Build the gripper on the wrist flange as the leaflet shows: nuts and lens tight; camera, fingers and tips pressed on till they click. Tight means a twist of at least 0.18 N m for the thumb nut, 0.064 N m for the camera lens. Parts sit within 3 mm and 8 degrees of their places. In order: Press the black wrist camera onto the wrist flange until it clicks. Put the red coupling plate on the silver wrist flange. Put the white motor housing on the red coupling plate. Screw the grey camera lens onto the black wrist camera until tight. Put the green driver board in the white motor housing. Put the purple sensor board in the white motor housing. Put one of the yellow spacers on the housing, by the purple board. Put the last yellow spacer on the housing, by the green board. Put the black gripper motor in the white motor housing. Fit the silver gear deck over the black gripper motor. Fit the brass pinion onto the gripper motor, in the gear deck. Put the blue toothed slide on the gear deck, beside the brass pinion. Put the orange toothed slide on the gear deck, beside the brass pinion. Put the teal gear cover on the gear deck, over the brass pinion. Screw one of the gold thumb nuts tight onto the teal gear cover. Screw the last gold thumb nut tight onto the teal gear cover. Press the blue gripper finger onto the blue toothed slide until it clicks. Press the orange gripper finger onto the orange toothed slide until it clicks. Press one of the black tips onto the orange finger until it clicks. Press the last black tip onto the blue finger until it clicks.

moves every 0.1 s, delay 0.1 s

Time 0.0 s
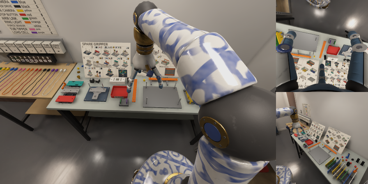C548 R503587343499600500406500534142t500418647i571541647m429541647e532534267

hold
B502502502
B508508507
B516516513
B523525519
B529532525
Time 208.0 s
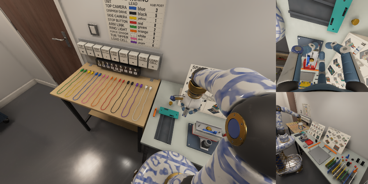C548 R562633332508600500559495581024t500480647i517510647m482510647e537533263

R461516528500488503500
R463522528500488503500
R464526527500489504500
R465528526500491504500
R467529524500492503500
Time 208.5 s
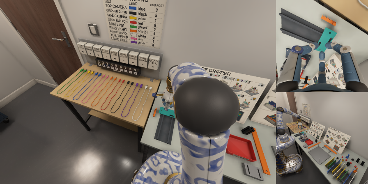C548 R541643347503600499541500591024t500480647i517510647m482510647e524540279

R473529520501495502500
R480525515
R490515508501499501500
hold
R501500500
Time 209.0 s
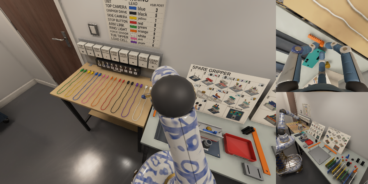C548 R528656357500600499534501594024t500480647i517510647m482510647e517548290

hold
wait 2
R500500500
hold
hold
R502507497t500503500i498499500m503498499
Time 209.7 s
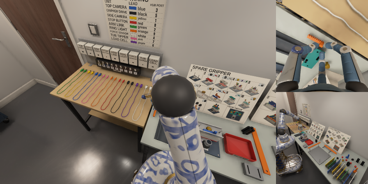C548 R528656357500600499534501594024t500480647i517510647m482510647e517548290

R503514495501501499500t500503499i497498499m505497498
R502514497t500507497i491495496m510494495e494505503
R500511499t500501500i499499500m501499500
R500506500t500504499i495497498m504498498
Rt500507497i492496496m507496496
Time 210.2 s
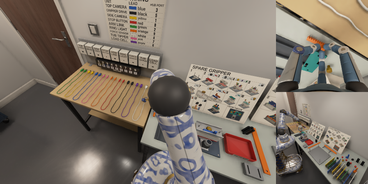C548 R529662355501600500535500594012t500485645i512507645m488506645e515550291

Rt500498501i502502502m497502502
Ri504503503
Rt500504501i496499500m504499500
Rt500504501i496498500m504498500
Rt500504501
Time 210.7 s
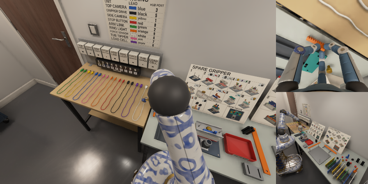C548 R529662355501600500535500594009t500488646i511506646m489506646e515550292

Rt500504500i496498500m504498500
Rt500505500
Rt500505500i496498500m504499500
Rt500507499i495497499
Rt500507497i494496498m505498499
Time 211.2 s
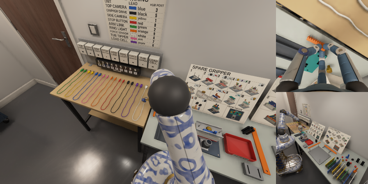C548 R529662356501600500535500594006t500491648i510506648m489506648e515550291

Rt500506496i494496497m506497498
hold
hold
hold
R501495499
R503488498500499500500
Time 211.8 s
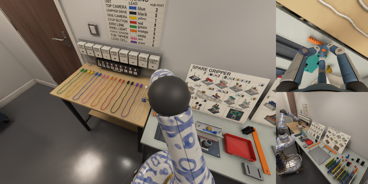C548 R529662355501600500535500594004t500494647i510505648m490506648e515550291

R508479495500497500500
R513470492500494500500
R517463490500487500500
R521459488499479500500
R525459486499473500500
